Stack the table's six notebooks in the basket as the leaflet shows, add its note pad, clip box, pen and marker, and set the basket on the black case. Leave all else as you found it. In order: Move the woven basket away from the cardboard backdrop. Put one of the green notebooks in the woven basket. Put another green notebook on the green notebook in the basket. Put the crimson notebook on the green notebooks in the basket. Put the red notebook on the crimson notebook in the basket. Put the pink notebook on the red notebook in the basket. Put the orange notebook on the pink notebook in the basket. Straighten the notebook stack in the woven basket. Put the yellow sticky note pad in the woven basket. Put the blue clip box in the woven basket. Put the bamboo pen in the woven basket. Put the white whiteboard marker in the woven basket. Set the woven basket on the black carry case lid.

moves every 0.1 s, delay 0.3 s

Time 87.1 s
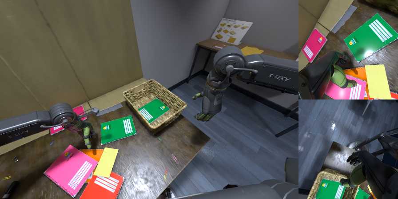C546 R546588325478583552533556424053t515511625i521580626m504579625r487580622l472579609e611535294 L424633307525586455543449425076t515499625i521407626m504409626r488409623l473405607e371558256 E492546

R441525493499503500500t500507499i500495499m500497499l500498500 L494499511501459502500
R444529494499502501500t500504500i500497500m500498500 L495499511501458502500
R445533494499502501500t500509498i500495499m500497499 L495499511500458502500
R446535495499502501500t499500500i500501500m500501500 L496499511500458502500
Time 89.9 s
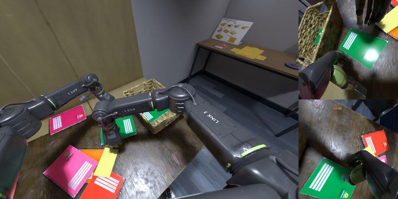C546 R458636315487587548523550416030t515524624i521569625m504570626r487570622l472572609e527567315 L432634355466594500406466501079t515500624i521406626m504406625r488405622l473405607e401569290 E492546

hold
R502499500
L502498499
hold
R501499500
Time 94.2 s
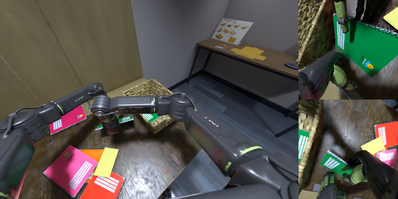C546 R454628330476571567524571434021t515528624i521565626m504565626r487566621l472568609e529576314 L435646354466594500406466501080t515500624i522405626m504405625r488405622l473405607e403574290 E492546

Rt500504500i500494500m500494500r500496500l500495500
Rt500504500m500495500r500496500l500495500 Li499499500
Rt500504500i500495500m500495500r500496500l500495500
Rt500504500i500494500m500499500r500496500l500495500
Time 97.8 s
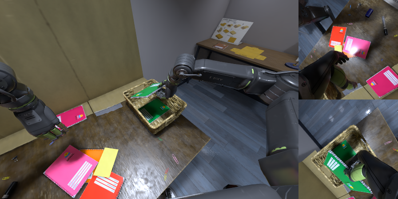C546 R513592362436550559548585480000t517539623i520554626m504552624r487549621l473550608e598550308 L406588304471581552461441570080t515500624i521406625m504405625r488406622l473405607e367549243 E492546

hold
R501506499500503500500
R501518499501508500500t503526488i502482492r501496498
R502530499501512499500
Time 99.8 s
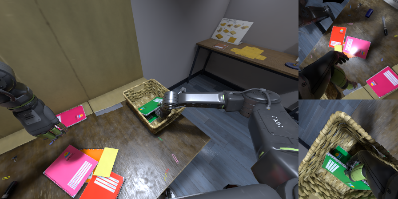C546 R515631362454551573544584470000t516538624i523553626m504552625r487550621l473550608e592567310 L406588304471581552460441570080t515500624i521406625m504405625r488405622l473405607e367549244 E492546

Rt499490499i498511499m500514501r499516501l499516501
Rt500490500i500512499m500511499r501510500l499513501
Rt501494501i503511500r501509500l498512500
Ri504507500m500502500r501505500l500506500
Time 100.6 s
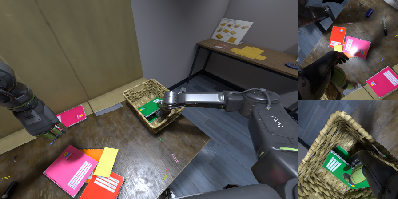C546 R515632362454552572545584468027t514527624i520571625m504567626r488566622l472568609e591567310 L406588304471581552460441570080t515500624i521406625m504405625r488406622l473405607e367549244 E492546

R502508499482502498500m501499499
R502512497483501494500
R504515494485500492500
R507515490487500491500
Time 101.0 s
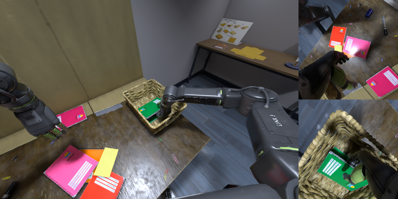C546 R516635362456566561542575449025t515527624i521567625m504567626r488567622l472569609e587566312 L406588304471581552460441570080t515500624i521406625m504405625r488406622l473405607e367549244 E492546

R509513488490500492500m499500500l501500500
R510510486492500494500
R509498489494500496500
R505480495
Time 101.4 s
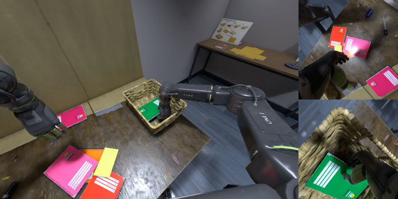C546 R519642359465582546550558435024t515527624i521567625m505566625r488567622l472569609e581568315 L406588304471581552460441570080t515500624i521406625m504405625r488406622l473405607e367549243 E492546

R500461501l499500500
R496447505
R494439507
R494438508
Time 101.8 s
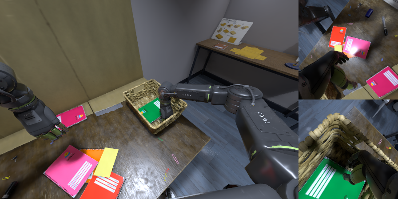C546 R521636355469586540552550431024t515527624i521567625m504566625r488567622l473569609e582564315 L406588304471581552460441570080t515500624i521406625m504405625r488406622l473405607e367549243 E492546

R496452506
R498477503
hold
hold
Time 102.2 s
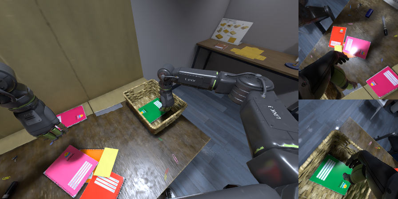C546 R519613359469586540552551432024t515527624i521567625m504566625r488567622l472569609e580554317 L406588304471581552460441570080t515500624i521406625m504405625r488406622l473405607e367549243 E492546

hold
hold
R510498488500491500500t500497500i500503500m500503500r500503500l500503500 L505504505500510500500t500494500i500507500m500506500r500506500l500505502
R520495477501480500500 L508511512499521500500t500488500i500513500m500512500r500512500l500511502
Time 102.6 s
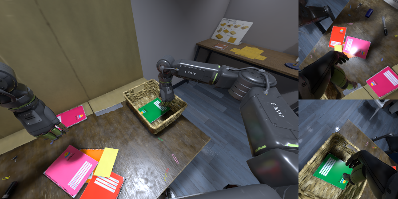C546 R518610359469586540552550431024t515527624i521567625m504566625r488567622l472569609e580553317 L406588304471581552460441570080t515500624i521406625m504405625r488406622l473405607e367549243 E492546

R530492466501470501500r500502500e542492480 L512518519499531500500t500488500i500513500m500512500r500512500l500511502
R536490459501463501500 L514523523499537500500t500488500i500513500m500512500r500512500l500513500
R538489454500459501500 L515525525498541500500t500489500i500512500m500512500r500512500l500512500
R537490453500459501500 L515526525498542500500t500490500i500510500m500512500r500511500l500510500
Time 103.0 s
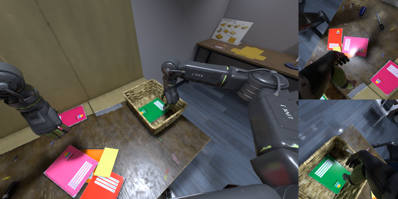C546 R527608348457586528572552453030t514524624i521569625m504569625r488570622l472572609e591552312 L410595310490581557487442580056t515489624i521419625m504417625r488417622l473416609e368551247 E492546

R534491458500463500500 L514526526499542500500t500492500i500505500m500505500r500505500e508506522
R528492465500469500500 L514526527499543501500t500498500i500503500m500504500r500503500
R516495479499482500500 L515525527499543501500t500497500
R505498493499493500500 L516526527499543501500t501496499i500503500
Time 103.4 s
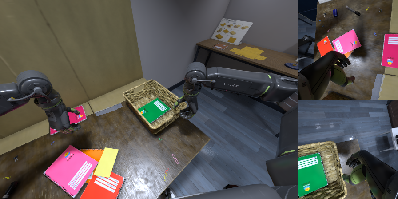C546 R541604329447585501585553500030t514524624i521570625m504569625r488570622l472572609e611550297 L417606322525583550536444575034t515478624i521430625m504429625r488429622l473428609e371554257 E492546

L515526528500542501500t500498500i500501500
L515524528500542501500i500499500
L514520526500538501500i500499500
L513517522500531501500
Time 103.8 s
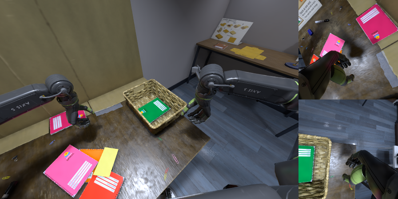C546 R544603325447585495584553509030t514524624i521570625m504569625r488570622l472572609e615550292 L424616332546584529571446545029t515475624i521432625m504431625r488430622l473428609e377558268 E492546

L508509512501518501500
L503502503501507501500
hold
hold
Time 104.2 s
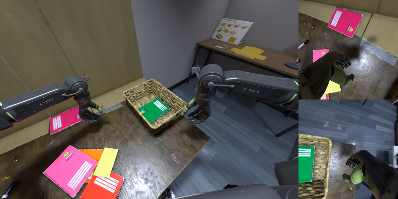C546 R544603325447585495584553509030t514524624i521570625m504569625r488570622l472572609e615550291 L429624340553585505584447510030t515476624i521431625m504431625r488430622l473428609e383561276 E492546

hold
hold
L499499500
R499499499
hold
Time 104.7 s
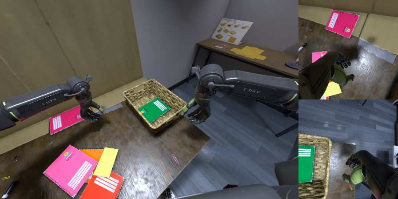C546 R544603325447585495584553508030t514524624i521570625m504569625r488570622l472572609e615550292 L429624340552585505585447508030t515476624i521431625m504431625r488430622l473428609e383561276 E492546

hold
hold
B501501503
B506504514
B512508528
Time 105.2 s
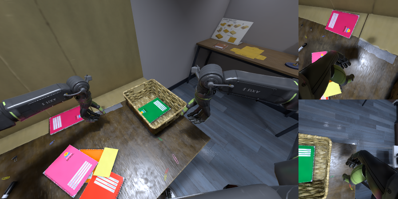C546 R544603325447585495584553508030t514524624i521570625m504569625r488570622l472572609e615550292 L429624340552585505585447508030t515476624i521431625m504431625r488430622l473428609e383561276 E492546

L497500501 B518513543
B524517555
B528520564
B530522570
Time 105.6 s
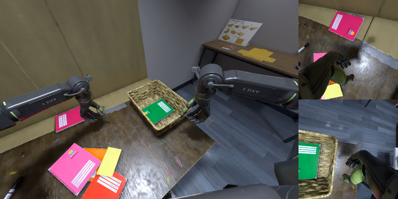C546 R543603325447585495584553509030t514524624i521570625m504569625r488570622l472572609e614550293 L428623341552585505585448508030t515476624i521431625m504431625r488430622l473428609e382561277 E492546

B530523573
B530523572
B529522569
B526520562
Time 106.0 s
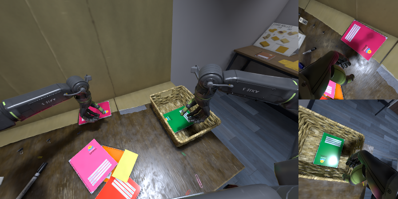C546 R544603325447585494584553508030t514524624i521570625m504569625r488570622l472572609e615550291 L429624340552585505585447509030t515476624i521431625m504431625r488430622l473428609e383561276 E492546

B522516552
B516512539
B510508525
B504503511
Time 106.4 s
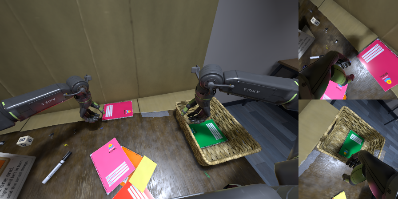C546 R544603324448585495585553508030t514524624i521570625m504569625r488570622l472572609e618550288 L429624340553585505584447509030t515476624i521431625m504431625r488430622l473428609e385561276 E492546

hold
hold
hold
hold
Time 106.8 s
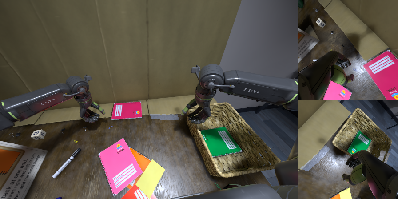C546 R544603325447585495585553509030t514524624i521570625m504569625r488570622l472572609e615550292 L429623340553585505584447508030t515476624i521431625m504431625r488430622l473428609e383561276 E492546

hold
hold
hold
hold
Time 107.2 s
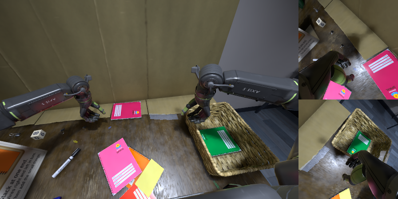C546 R544603325447585495584553508030t514524624i521570625m504569625r488570622l472572609e615550292 L429624340553585505585447508030t515476624i521431625m504431625r488430622l473428609e383561276 E492546

L500499499
R498500501 L500500501
R487506508 L503505509
R474514516 L506512518
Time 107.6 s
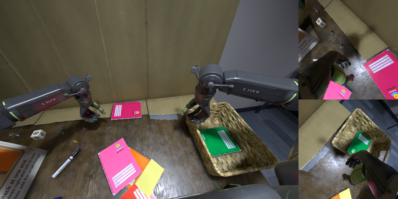C546 R544603325447585495584553508030t514524624i521570625m504569625r488570622l472572609e615550292 L429623340552585505585447508030t515476624i521431625m504431625r488430622l473428609e383561276 E492546

R461521525 L508518526
R453524531 L509520531
R449526532 L509517528
R448527531 L507512522
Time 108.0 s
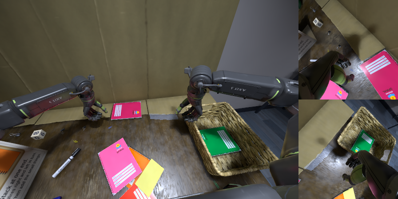C546 R534609332448585494585553508030t514524624i521570625m504569625r488570622l472572609e606552302 L431628348553585505585447508030t515476624i521431625m504431625r488430622l473428609e388563282 E492546

R447526530 L504506511501499500500
R446525531
R447524532 L500498499
R450523532
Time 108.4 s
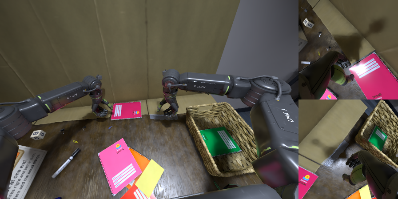C546 R511621345448585494585553508030t514524624i521570625m504569625r488570622l472572609e583558315 L434634357553585505584447509030t515476624i521431625m504431625r488430622l473428609e397566288 E492546

R457520528
R467516522
R483508512
R496502503
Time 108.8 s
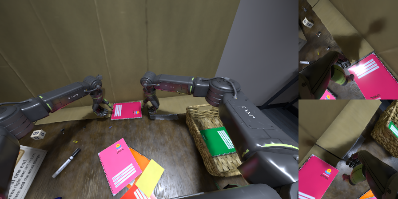C546 R490631359448585494585553508030t514524624i521570625m504569625r488570622l472572609e558564320 L434634357553585506584447509030t515476624i521431625m504431625r488430622l473428609e397566288 E492546

hold
hold
hold
hold
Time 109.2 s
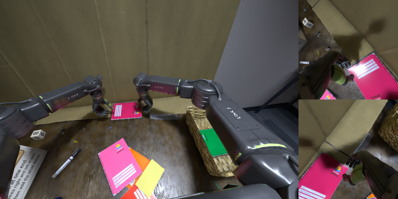C546 R485634362448585494585553508030t514524624i521570625m504569625r488570622l472572609e551566320 L434634357553585506584447509030t515476624i521431625m504431625r488430622l473428609e397566288 E492546

R500512500 L502512499
R499525499500499501500 L503524498
R499529499 L503527498
R500523500 L502522499500500500500
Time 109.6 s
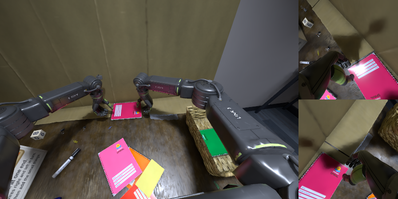C546 R485638362447585495584553509030t514524624i521570625m504569625r488570622l472572609e551567320 L434638357553585506584447509030t515476624i521431625m504431625r488430622l473428609e398567288 E492546

R498513500 L503512499
R496504499 L506503499
R495500498 L506499499
R496500497 L507498498
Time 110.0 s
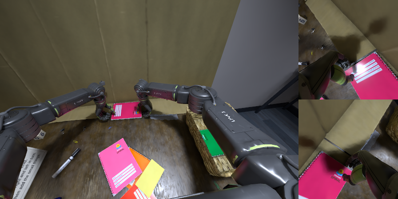C546 R484646362447585494584553509030t514524624i521570625m504569625r488570622l472572609e548572318 L435646357553585505584447509030t515476624i521431625m504431625r488430622l473428609e400572288 E492546

R502499498500498500500 L512498492500496500500
R509499499500494500500 L520498486500492500500
R516499499500491500500i500499501m501499500 L528500481500489500500
R520500498500489501500 L533502478500488499500
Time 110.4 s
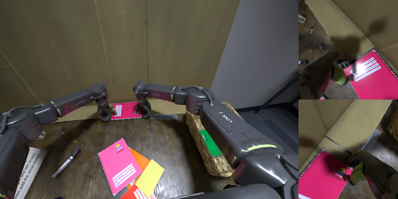C546 R484646362447585494584553510031t514524624i521570625m504570625r488570622l472572609e547572318 L438646356552585507584447511031t515476624i521430625m504429625r488430622l473428609e400572289 E492546

R521500498500487501500 L535502477500487499500m500505499
R521499497500486501500i501499500m500497500 L534501478500487499500i499503500
R521499497500486501500 L535500478500486499500m500506499
R520500498500486501500 L536500478500486498500i500504500
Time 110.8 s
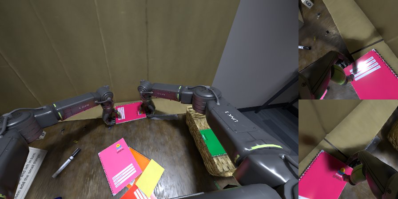C546 R492646362449585486582553523031t514524624i521570626m504571625r488570622l472572609e555572319 L449646348550585516581448525033t515476624i521429626m504427626r488430622l473428609e400573289 E492546

R522499500500485500500i500499500 L540499478500487497500i500505499m500508499
R525498500500485500500m500501500 L546500480501488497500i500509499m500511498
R526499501499486501500i499500500 L551501482501488496500i499513498m499515498
R525500501499486501500 L555503484502487495500i499518498m499519498
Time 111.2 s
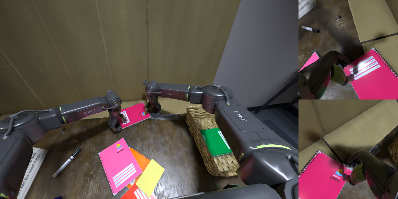C546 R501646361453585476575553540029t514524624i522569626m504568625r488570622l472572609e565571319 L459646339544586525575450542039t515476624i521422626m504422626r488430622l473428609e404576290 E492546

R523501501500486500500 L557504487503487494500i499524497m499525497
R498501502500503500500 L501500503500501500500t500509500i500520498m500520497r500491500l500491500 B500500500
R489501503 Li500524497m500523496
Li500497500m500496500
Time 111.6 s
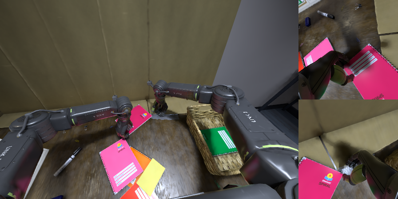C546 R511646362459585466565553555030t514524624i521569626m504569625r488570622l472572609e573570319 L472645329534589530568454558049t515476624i521411626m504412627r488430622l473428609e412579295 E492546

Li500490501m500489502
Ri501502500 Li500489502m500488502
hold
Ri500501500
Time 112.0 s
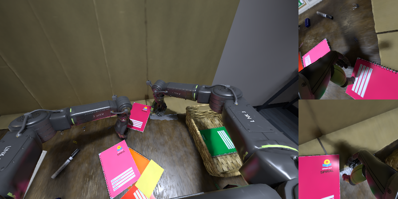C546 R507646361457584469569553549029t514524624i521568626m504569625r488570622l472572609e569570317 L466646331536589528571454554041t515484624i521428625m504429625r488421622l473419609e407577291 E492546

R501493499t501491500i500510500m500510500r500510500l500509500 L500494500t500501500i500498500m500498500r500499500l500499500
R501478496500499500500t501479500i500521500m500516501r500517500l500518500 L501481500
R506467486501495499500t500477500i500523500m500522500r500523500l500520498 L501471506499505501500
R516470466504487496500m500516500r500515500 L499473521498517503500
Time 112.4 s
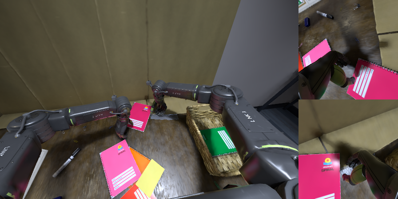C546 R507645361457585469569553549034t515523624i521572626m504571625r488572622l472574610e569569318 L466645331537588529570453553048t515485624i521422626m504422625r488421622l473419609e407577292 E492546

R525478449506480493500r500508499l500506498 L498481534498528505500
R529486441507476493500 L499490541498534506500
R527491441507476493500r500501500l500502499 L499495543498536507500
R522493449506480495500 L499498543499536507500
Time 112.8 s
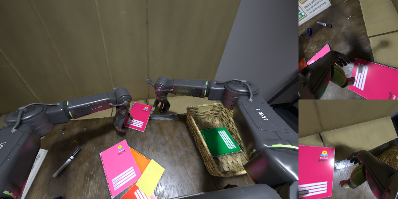C546 R513634348467589467562546563078t515500624i521594626m504593626r488594622l472594608e582562315 L466635339539590518583457537050t515485624i521421626m504421625r488420622l473418609e410570296 E492546

R515494462505485496500 L499498540500534506500
R507496480502492498500 L499498532501528505500
L499498524502520504500
L499499512502510502500
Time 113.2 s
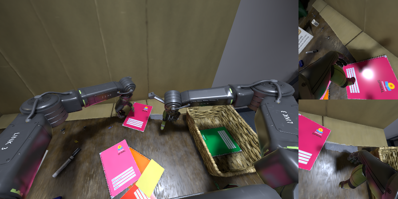C546 R524631326484594470542534584080t514499624i521594626m504594626r488595622l473594608e594558309 L465633358533594494593467486050t515485624i521421626m504421625r488420622l473418609e421565301 E492546

L499499503501503501500
hold
hold
hold
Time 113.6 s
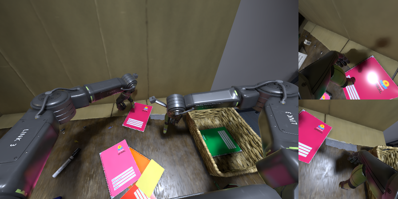C546 R524631326485594469542535584079t515500624i521594626m504594626r488595622l473593608e595558309 L465633363529595491591470473050t515485624i521421626m504421625r488420622l473418609e426564302 E492546

R500499499 L500514501
L500528503501500500500
L500531502
L499524500
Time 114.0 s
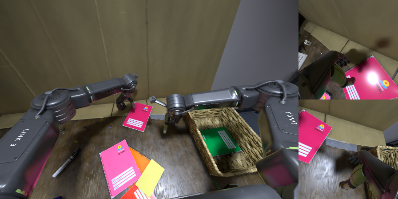C546 R524631326485594469542535584079t515500624i521594626m504594626r488595622l473593608e595558309 L465635364529595492592470473050t515485624i521421626m504421625r488420622l473418609e427565303 E492546

L499514499
L500504498
L507499495
L515500491
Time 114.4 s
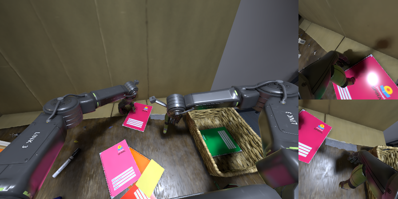C546 R524631326485594469542535584079t515500624i521594626m504594626r488595622l473593608e595558309 L465646364529595492592470473050t515485624i521421626m504421625r488420622l473418609e430571302 E492546

L522500488i501500500
L524500486
L525500486
L525500486
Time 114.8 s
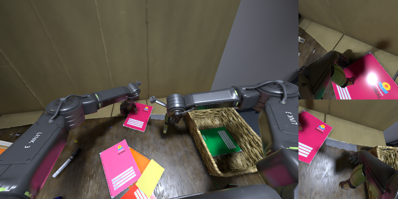C546 R524631326485594469542535584079t515500624i521594626m504594626r488595622l473593608e595558309 L472646361528596493592471473050t515485624i521420626m504420625r488420622l473418609e432571302 E492546

L524500486
L523500486i499501499
L524500485
L524500484e514509499
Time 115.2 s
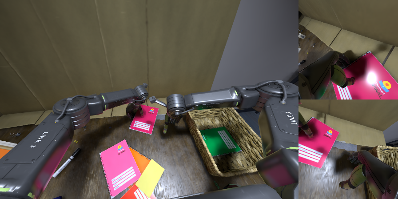C546 R524631326485594469542535584079t515500624i521594626m504594626r488595622l473593608e595558309 L481646356528596493592471473050t515485624i522420626m504420625r488420622l473418609e436571303 E492546

L523499486i500501500e514513497
L519497489500500500500e513512497
L509484495i500500501e505500500
L500471499e496489503
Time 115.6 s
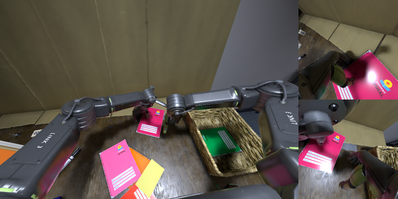C546 R524631326485594469542535584079t515500624i521594626m504594626r488595622l473593608e595558309 L491647350528596492592470473050t515485624i521421625m504420625r488420622l473418609e442575302 E492546

L496466501
L496471500
L497481500
hold
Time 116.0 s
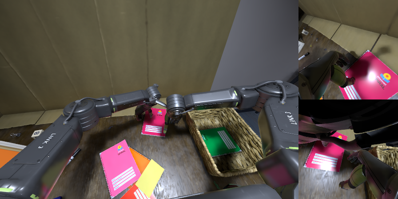C546 R524631326485594469542535584079t515500624i521594626m504594626r488595622l473593608e595558309 L494638350528596492592471473050t515485624i521421626m504420625r488420622l473418609e441572303 E492546

hold
hold
hold
hold
hold
